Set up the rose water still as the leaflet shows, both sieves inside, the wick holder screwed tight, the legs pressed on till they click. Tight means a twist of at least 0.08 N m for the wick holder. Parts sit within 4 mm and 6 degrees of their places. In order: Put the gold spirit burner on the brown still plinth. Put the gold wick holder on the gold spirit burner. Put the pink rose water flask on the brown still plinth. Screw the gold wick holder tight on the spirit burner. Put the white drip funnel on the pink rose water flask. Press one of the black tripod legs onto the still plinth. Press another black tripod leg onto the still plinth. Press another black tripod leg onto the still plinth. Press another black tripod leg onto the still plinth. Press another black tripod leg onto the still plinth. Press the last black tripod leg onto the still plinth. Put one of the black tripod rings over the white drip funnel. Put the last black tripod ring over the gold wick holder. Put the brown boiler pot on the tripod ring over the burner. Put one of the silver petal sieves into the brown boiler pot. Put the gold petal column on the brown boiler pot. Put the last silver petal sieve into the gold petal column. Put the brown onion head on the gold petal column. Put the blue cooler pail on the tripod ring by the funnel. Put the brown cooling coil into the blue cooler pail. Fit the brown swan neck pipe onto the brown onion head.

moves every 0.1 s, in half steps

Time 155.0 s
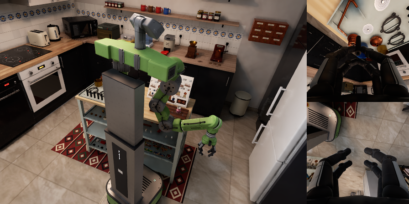C535 R604754471498600490598500482031t518476647i518523646m482524647r482476646e534715500 L438705680487593535410504457008t518512645i518488646m482495645r482504645e449698603

L623518463496522500500
L613516464497520501500
L572514478497514501500
L527510493
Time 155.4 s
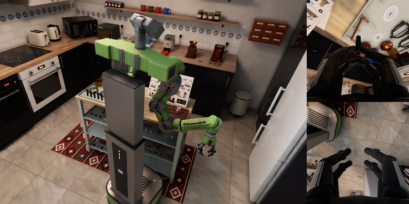C535 R604754471498600490598500482031t518476647i518523646m482524647r482476646e534715500 L460707673491593535405502470008t518512645i518488646m482495645r482504645e457700596

hold
hold
hold
hold
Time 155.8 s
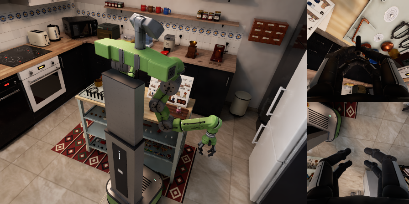C535 R603754471498600490598500482031t518476647i518523646m482524647r482476646e534715500 L460708673492593535404502470008t518512645i518488646m482495645r482504645e457700595

L502506504
L504506505
hold
hold
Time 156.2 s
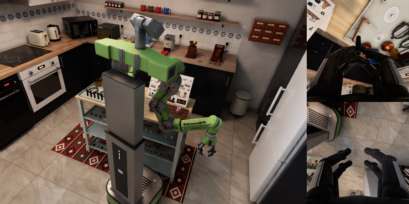C535 R604754471498600490598500482031t518476647i518523646m482524647r482476646e534715500 L461708672492593535404502470008t518512645i518488646m482495645r482504645e457700596

hold
Re508502498 L545512483498508499500e514496462
Re509504496 L595518459497516501500e525490440
Re509506496 L619520446497520501500e528486431
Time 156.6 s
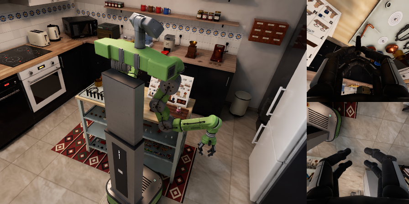C535 R603754471498600490598500482031t518476647i518523646m482524647r482476646e534716500 L473709667494594534403502477008t518512645i518488646m482495645r482504645e460699591

L619520446497520501500
L615520446497520501500
L613522449497520501500
L611522448497522501500
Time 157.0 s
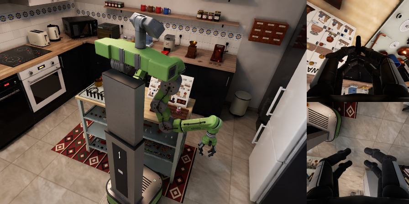C535 R604754471498600490598500482031t518476647i518523646m482524647r482476646e534716500 L497713655497594534400500491008t518512645i518488646m482495645r482504645e466699583

L612522447496522500500
L613520442496524500500
R501502503 L614520440496524500500
L613520438497526501500
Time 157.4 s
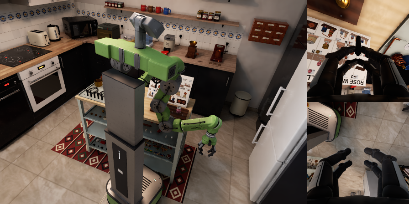C535 R604754471498600490598500482031t518476647i518523646m482524647r482476646e534716500 L521716642501595532400499508008t518512645i518488646m482495645r482504645e472700580

L608522437498526499500
L607522436497528498500
L606522433497530498500
L604522430498532499500
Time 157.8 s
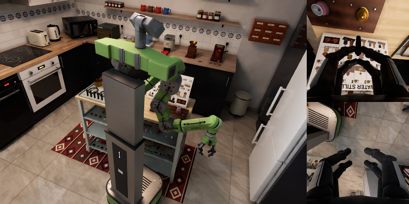C535 R604754471498600490598500482031t518476647i518523646m482524647r482476646e534716500 L543720627507595530404498528008t518512645i518488646m482495645r482504645e481701577

L603522427498532499500
L600524425497534498500
L596526423497538498500
L593534423498544496500
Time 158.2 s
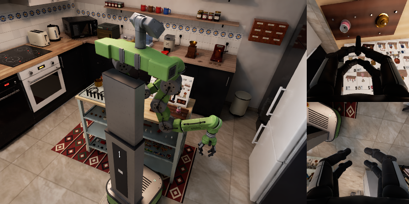C535 R604754471498600490598500482031t518476647i518523646m482524647r482476646e534716500 L564725611514596526414499551008t518512645i518488646m482495645r482504645e490701574

L591542424499544497500
L583558429498538499500
L575572438497528498500
L554582458498516496500
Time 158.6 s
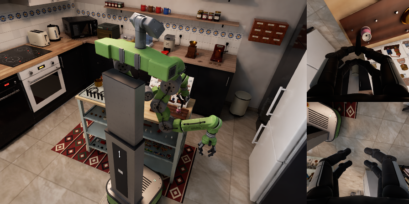C535 R604754471498600490598500482031t518476647i518523646m482524647r482476646e534716500 L581738596519596521428499570008t518512645i518488646m482495645r482504645e496703569

L532582475
L512568491
L504550500
L500528504
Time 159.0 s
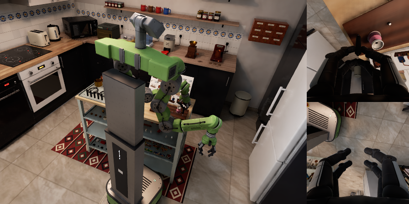C535 R604754471498600490598500482031t518476647i518523646m482524647r482476646e534716500 L584750593521596521429500571008t518512645i518488646m482495645r482504645e496705567

hold
hold
hold
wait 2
L498500503
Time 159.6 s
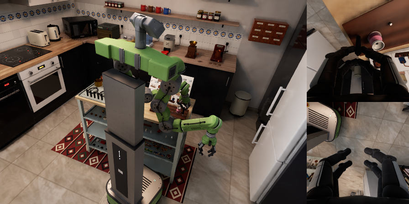C535 R604754471498600490598500482031t518476647i518523646m482524647r482476646e534716500 L584750594521595521429500571008t518512645i518488646m482495645r482504645e496706567

hold
hold
hold
L501504503
L501508505
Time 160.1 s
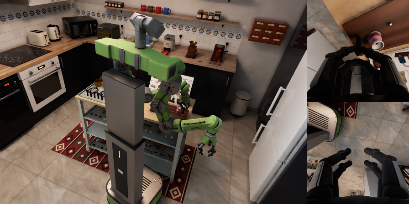C535 R604754471498600490598500482031t518476647i518523646m482524647r482476646e534716500 L584750594521595521429500571008t518512645i518488646m482495645r482504645e495706567

L501512505498500499500
L500512504
L498512503
L499512502
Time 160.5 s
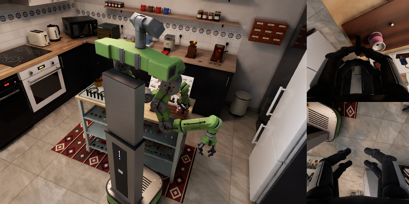C535 R604754471498600490598500482031t518476647i518523646m482524647r482476646e534716500 L584752594522595520429501571008t518512645i518488646m482495645r482504645e495706568

L499514502
L501514503
L500514504
L500514504
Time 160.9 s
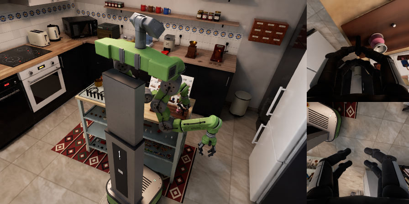C535 R604754471498600490598500482031t518476647i518523646m482524647r482476646e534716500 L584754594522595520429501571008t518512645i518488646m482495645r482504645e495706568

L498514503
L496518502
L496522502
L498526503
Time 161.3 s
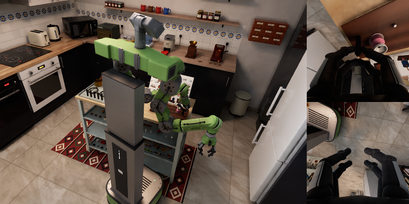C535 R603754471498600490598500482031t518476647i518523646m482524647r482476646e534716500 L584755594522595520429501571008t518512645i518488646m482495645r482504645e495706568

L500502504
L500500504
hold
hold
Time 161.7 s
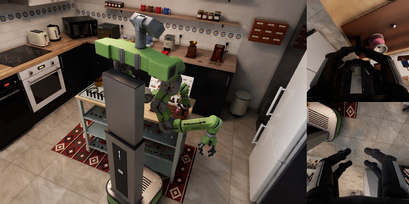C535 R604754471498600490598500482031t518476647i518523646m482524647r482476646e534716500 L584755594521596520429501571008t518512645i518488646m482495645r482504645e495706568

hold
hold
Lt500485494i500523489m500521489r500479489
L498502503t501500500i500501500m500501500r500499500
Lt500501500i500499500m500499500r500501500
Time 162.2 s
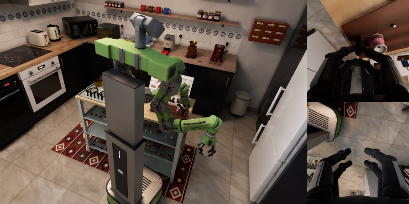C535 R604754471498600490598500482031t518476647i518523646m482524647r482476646e534716500 L584754594522595520429501571011t519514646i518487647m482494646r482506646e495706568

L500504504t500501500i500499500m500499500r500501500
Lt500502499i500499499m500499499r500501499
Lt500502499i500498499m500498499r500502499
Lt500508500i500494500m500489500r500511500
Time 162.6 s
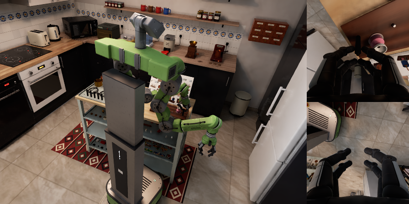C535 R604754471498600490598500482031t518476647i518523646m482524647r482476646e534716500 L584755594522596520429501571016t519516645i518484646m482492645r482508645e495706568

Lt500506501i500493500m500489501r500512501
Lt500504501i500495500m500490501r500511501
Lt500500501i500498500r500506501
L499490502m500497501
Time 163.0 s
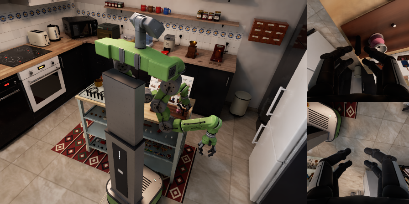C535 R604754471498600490598500482031t518476647i518523646m482524647r482476646e534716500 L584755594522596520429501571026t519521646i518479646m482481646r482519646e495707568

L499466502
L491438511
L478420521
L452422541499494502500
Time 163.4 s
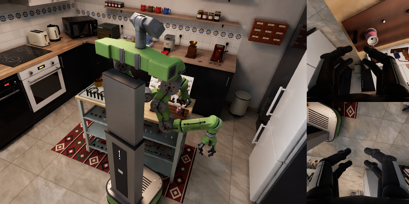C535 R604754471498600490598500482031t518476647i518523646m482524647r482476646e534716500 L581741596522595520429501571026t519520647i518479646m482479647r482520646e495705568

R498500503 L424440559499484502500
L405460576496474502500
L398474583496466502500
L397484585496462502500
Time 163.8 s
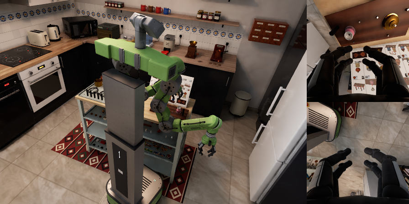C535 R603754471498600490598500482031t518476647i518523646m482524647r482476646e534716500 L561732611518596522417503556026t519520647i518479646m482479647r482520646e487706572

L395492584496462502500
L395496584496466502500
L393496583499468502500
L391498579499468502500
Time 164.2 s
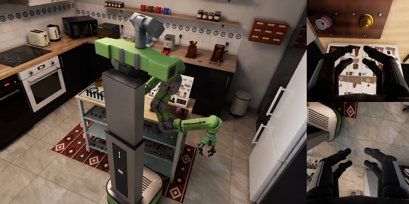C535 R604754471498600490598500482031t518476647i518523646m482524647r482476646e534716500 L540730627513596524406504535026t519520647i518479646m482479647r482520646e477708575

L387498574498468503500
L384500572496468502500
L384500568496470502500
L382500564497470501500
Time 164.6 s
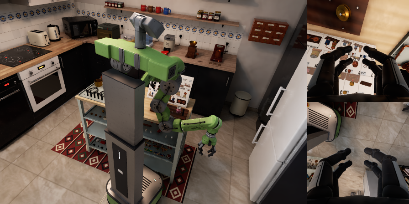C535 R604754471498600490598500482031t518476647i518523646m482524647r482476646e534716500 L516729640508597524401504514026t519520647i518479646m482479647r482520646e469708577

L379502560497468498500
L375504555494468494500
Re509502496 L373502551494470494500e461486490
L371502546494470494500
